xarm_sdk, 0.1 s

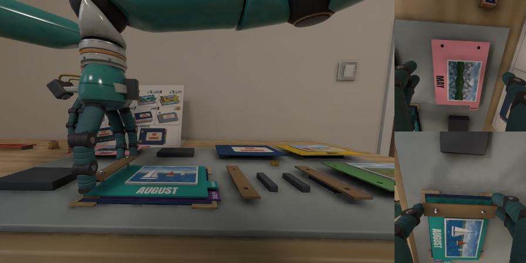R 411 147 44, 2 0 -100, 99 11 2, 102, tips 0 -62 146, 12 54 148, -12 60 146. L 584 294 84, 0 1 -100, 100 1 0, 126, tips 0 73 145, 12 -71 147, -12 -71 147. Base. Head 1 6. Camera 187 2 118, 99 2 -10, 2 -100 0
right.set_servo_cartesian([411.2, 146.5, 44.0, 178.8, 0.1, 96.1])
right.set_gripper_position(687)
right.move_thumb(0.0, -61.8, 145.7)
right.move_index(11.5, 53.9, 147.6)
right.move_middle(-11.5, 60.5, 146.1)
left.set_servo_cartesian([584.2, 294.4, 83.7, -179.8, -0.4, 90.6])
left.set_gripper_position(850)
left.move_thumb(0.0, 72.6, 145.5)
left.move_index(11.5, -71.2, 146.7)
left.move_middle(-11.5, -70.5, 147.1)
base.move(0.0, 0.0, 0.0)
head.move(1.2, 5.8)

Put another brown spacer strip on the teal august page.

right.set_servo_cartesian([411.1, 146.5, 38.0, 179.3, 0.0, 95.6])
right.set_gripper_position(588)
right.move_thumb(0.0, -56.1, 146.5)
right.move_index(11.5, 53.7, 147.7)
right.move_middle(-11.5, 51.8, 147.2)
left.set_servo_cartesian([584.1, 294.2, 83.6, -179.8, -0.4, 90.6])
left.set_gripper_position(849)
left.move_thumb(0.0, 72.5, 145.5)
left.move_index(11.5, -70.7, 146.8)
left.move_middle(-11.5, -70.9, 147.1)
base.move(0.0, -0.2, 0.0)
head.move(1.3, 5.8)
